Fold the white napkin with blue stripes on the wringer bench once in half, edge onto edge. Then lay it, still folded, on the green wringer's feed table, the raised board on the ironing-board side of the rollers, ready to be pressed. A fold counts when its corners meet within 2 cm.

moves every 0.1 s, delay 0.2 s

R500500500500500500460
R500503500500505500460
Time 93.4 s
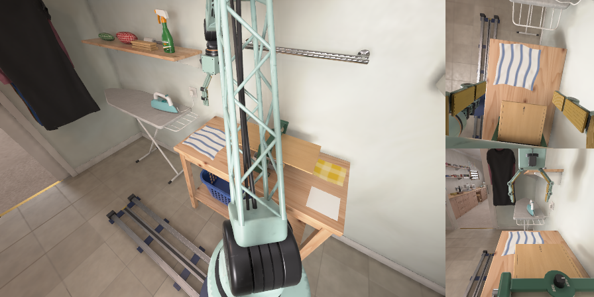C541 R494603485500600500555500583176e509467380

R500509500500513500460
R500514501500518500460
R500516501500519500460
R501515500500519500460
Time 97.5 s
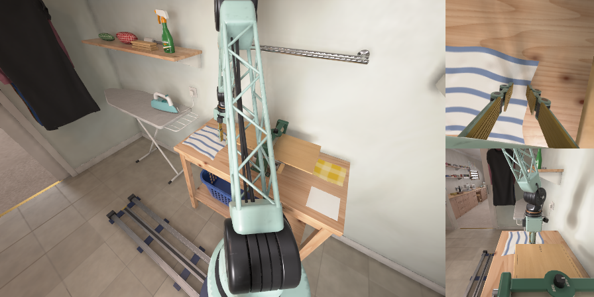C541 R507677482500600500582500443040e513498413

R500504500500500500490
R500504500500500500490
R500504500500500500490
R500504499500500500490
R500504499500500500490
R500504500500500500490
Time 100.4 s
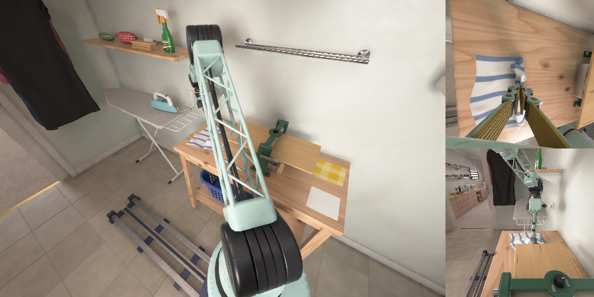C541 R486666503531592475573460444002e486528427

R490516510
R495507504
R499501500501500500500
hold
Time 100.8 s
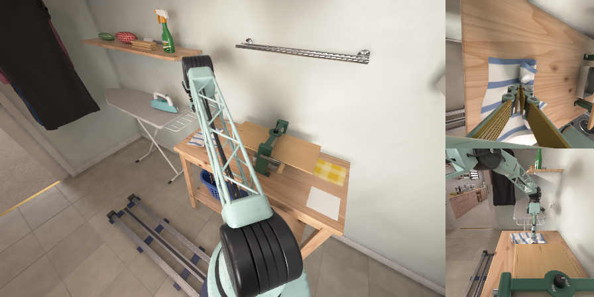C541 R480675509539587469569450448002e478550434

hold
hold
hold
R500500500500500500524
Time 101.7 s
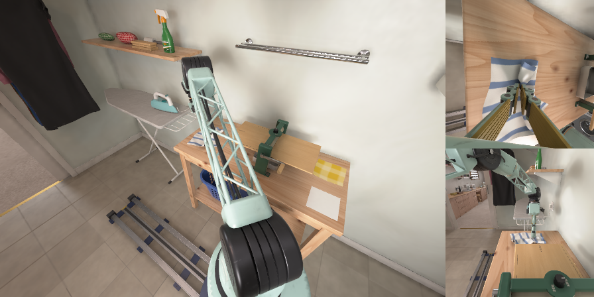C541 R480675510540587470569450447012e478550433

hold
hold
R496488504501500501536
R493476506502500503500
R497466502504500506500
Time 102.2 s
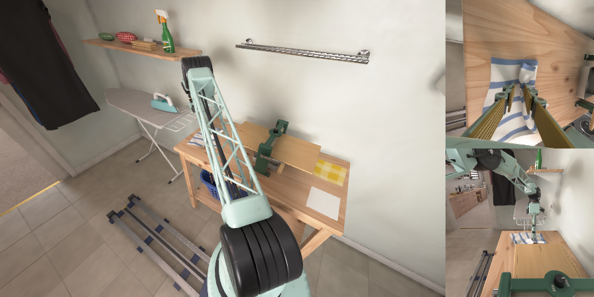C541 R480675510540587470569450447026e478550433

R505466496506500509500
R512469490508500511500
R515474486508500512500
R519481482508500513500
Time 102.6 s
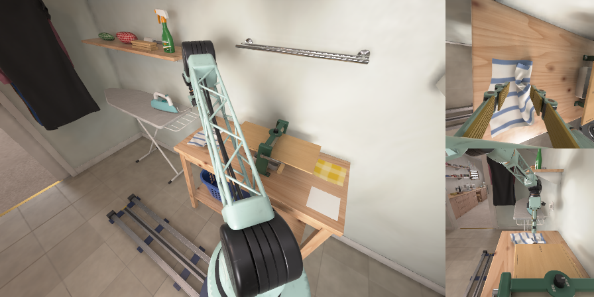C541 R480662510532592476573460445062e481536429

R522487476509499513500
R523492468509498514500
R519496461508496513500
R515498456506493512500
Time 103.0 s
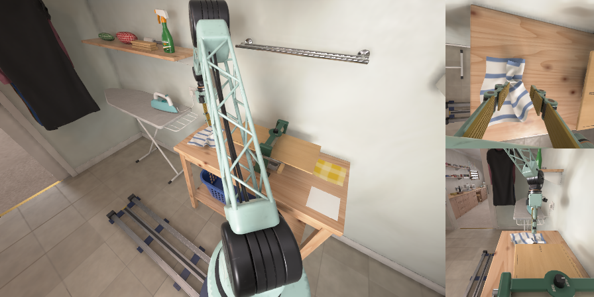C541 R488656501516598489579480442062e493509418

R509498457505492509500
R507498464503493507500
R503499479500496504500
R501500492
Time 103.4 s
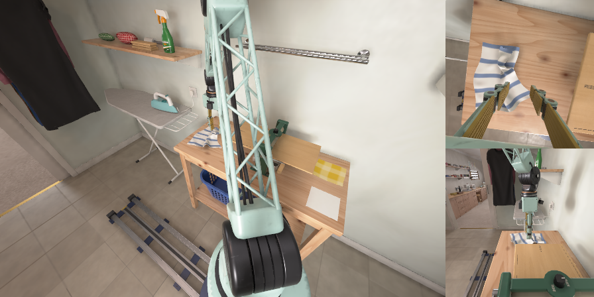C541 R493655484502600501586498449062e504488403

hold
hold
R498509491499501500500
R497519481499502500500
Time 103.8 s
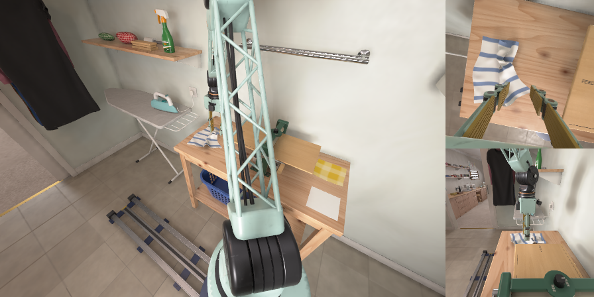C541 R494655480500600500587501451062e506484400

R496532478499503499500
R497539482
R498540489499501500500
R500532495
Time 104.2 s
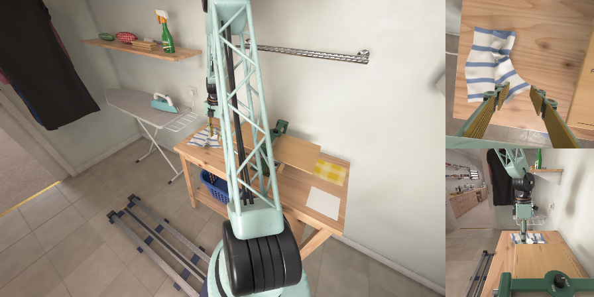C541 R493664474500600499586499449062e505486401

R500517500
hold
R500499500
hold
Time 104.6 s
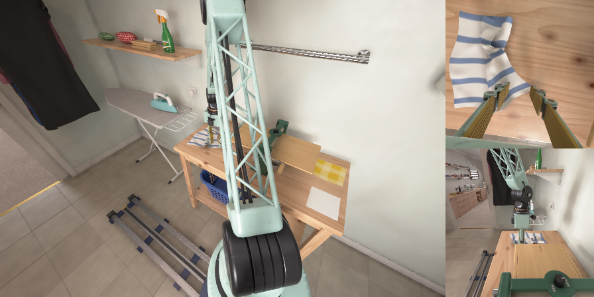C541 R492676472500600498586499448062e503493407

hold
hold
R500501500
R500502500
R500503500
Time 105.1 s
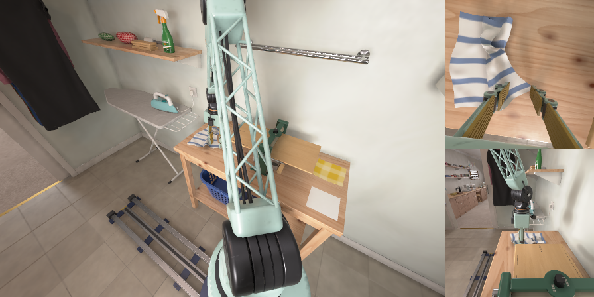C541 R493675472500600499586499448062e503493407

R500503500
R500503500
R500503500
R500503500
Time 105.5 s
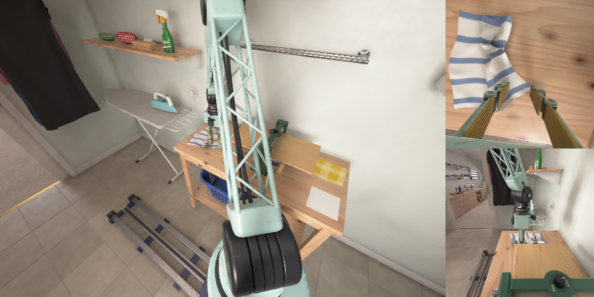C541 R493676472500600499586499448062e503494408

R500503500
R500503500
hold
R500503500
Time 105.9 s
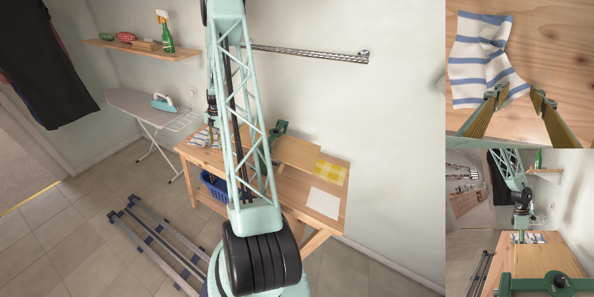C541 R492677472500600499586499448062e503494408

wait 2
R500504500500500500490
R500503500500500500490
R500503500500500499490
R500504500500500500490
R500504499500500500490
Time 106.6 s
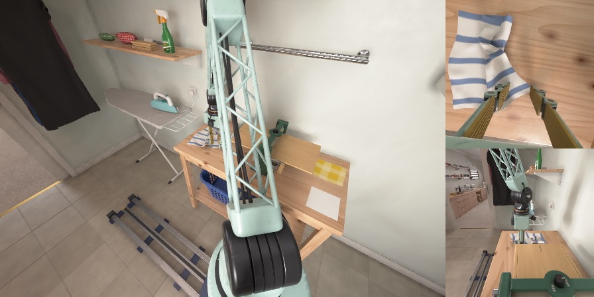C541 R492677472500600499586500448056e503494408

R500504499499500500490
R499503499499500500490
R500503499499500500490
R501504499500500500490
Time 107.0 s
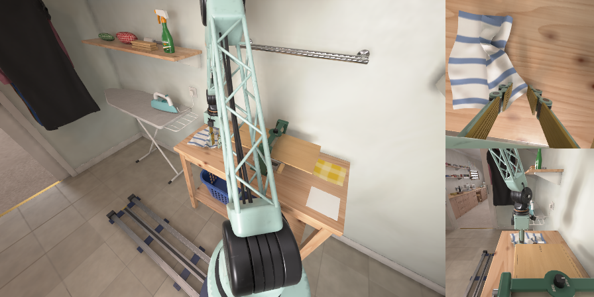C541 R492677472500600500586500448042e503494408

R500504500500500500490
R500503500500500500490
R500503500499500500490
R500503499499500500490
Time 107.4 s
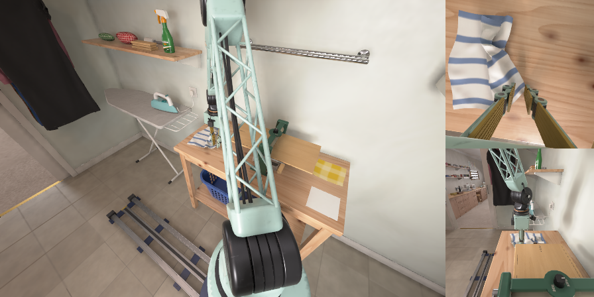C541 R492677472500600500586500448024e503494408

R500503499500500500493
R500503499
R500503500500500500497
R500503500
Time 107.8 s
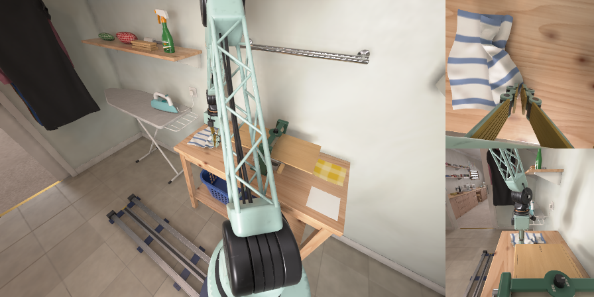C541 R492678472500600499586500448006e503494409

R500503500500500500505
hold
hold
hold
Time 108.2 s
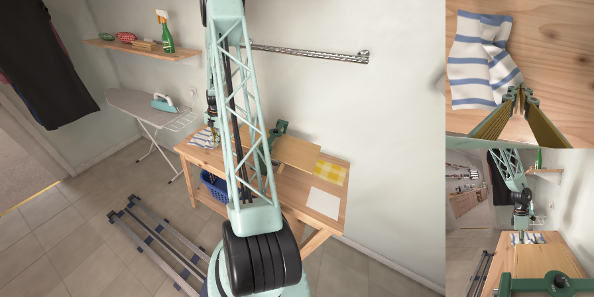C541 R492678472500600499586500448002e503494409

hold
R497488499500501498495
R494477498500500497500
R489470497501495495500
R488474498500489494500
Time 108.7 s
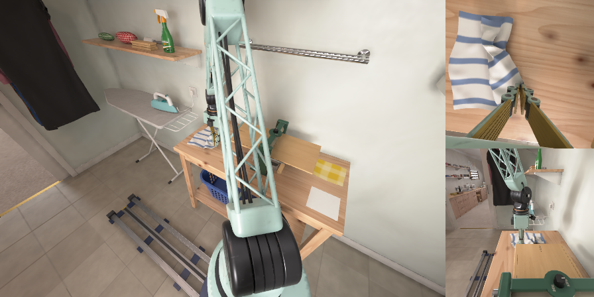C541 R492677471501600499585499448004e502494407

R487479498499485493500
R489484499498483493500
R490489500498482494500
R490491501498482495500
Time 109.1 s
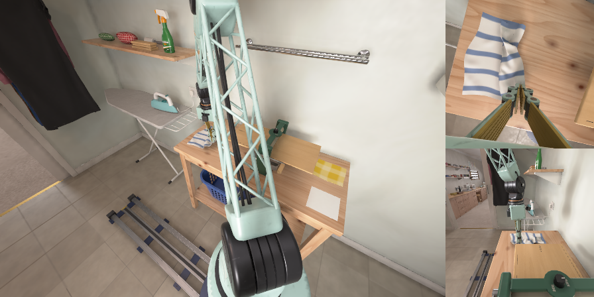C541 R487666471508600501591493459001e497487401

R491492500499482495500
R491493500499482495500
R490493500498482494500
R489493501498483494500
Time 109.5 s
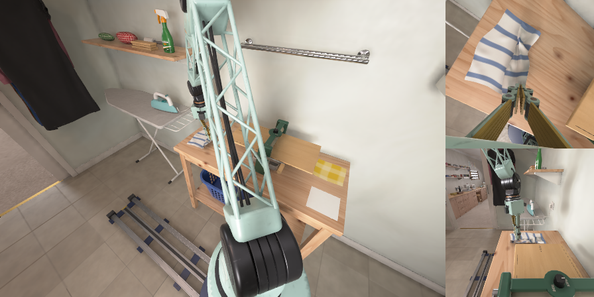C541 R483661471516599502598484488001e491486398

R487494501498483493500
R485495500499484491500
R478499500501488488500
R471504499502493484500
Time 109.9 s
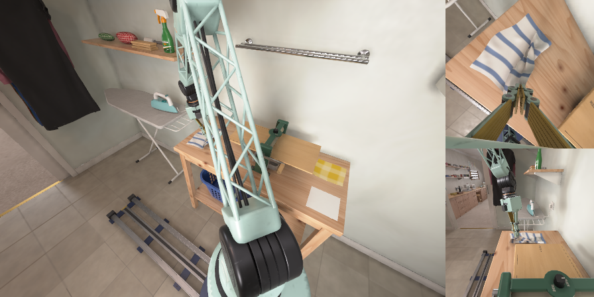C541 R478658471523597504596476513001e485486396

R465514499503497482500
R464522500505499481500
R466529505505499481500
R469531510505499482500
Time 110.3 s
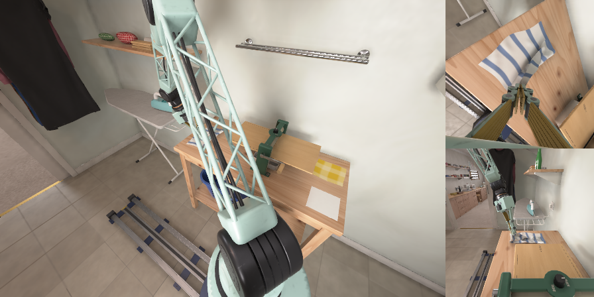C541 R466661471542590509588457521001e469492396

R475529512505500486500
R482524510504500490500
R491514506
R497506503502499499500
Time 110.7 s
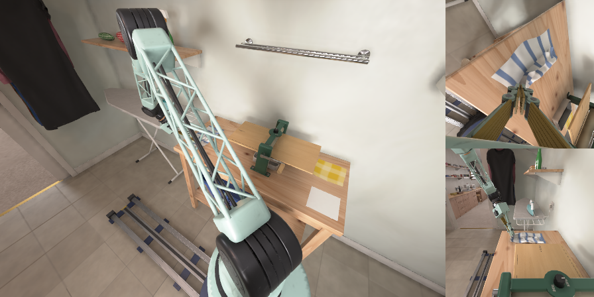C541 R455673474561578512576437518001e447513400

hold
hold
hold
R500501500500500500520
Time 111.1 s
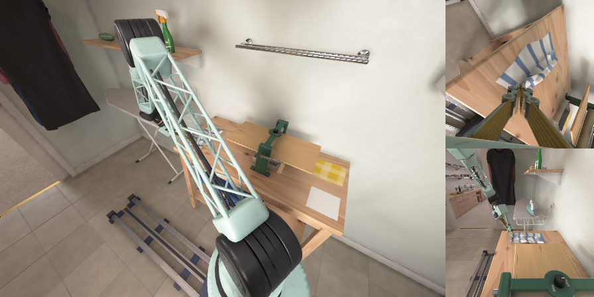C541 R453675475563576515574435517001e442519402

hold
hold
hold
hold
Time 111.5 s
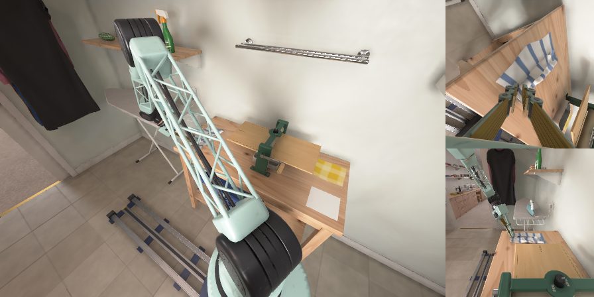C541 R453675475563576515574435517013e442519402

hold
hold
R487494497499500502540
R476486495499499504540
R478475496496496507540
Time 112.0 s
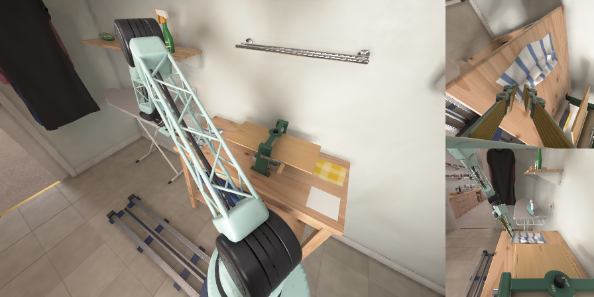C541 R453675475563576515574435517022e442519402

R490470501493493511540
R500470504490491513540
R502474505489490514540
R503480506489488513540
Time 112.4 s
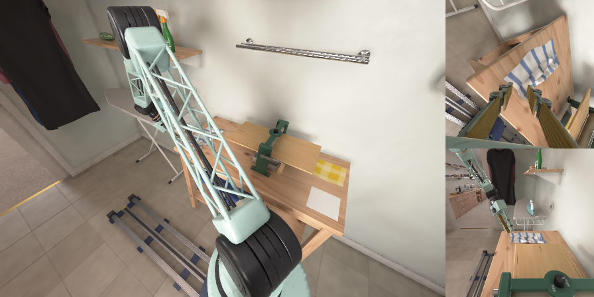C541 R446667474556582514578443525050e445510397

R505481508490488513531
R506484511491487513500
R508487516492487512500
R510489520492486512500
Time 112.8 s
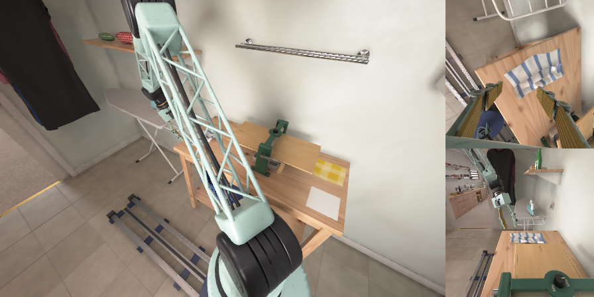C541 R446657476538592510581462545108e458498395

R511489524492486512500
R514490529493485512500
R515492535494485512500
R518494540495485512500
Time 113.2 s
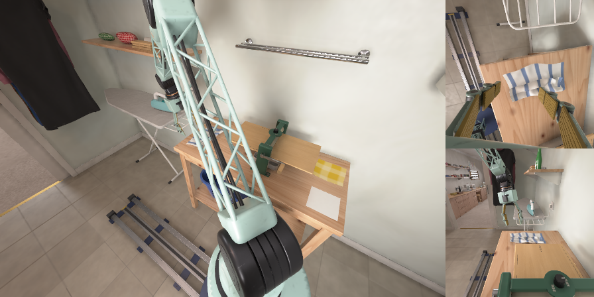C541 R449653483524597506575478562110e470494398

R520495543496485511500
R519497541499487509500
R515499534500490507500
R509500519501495504500
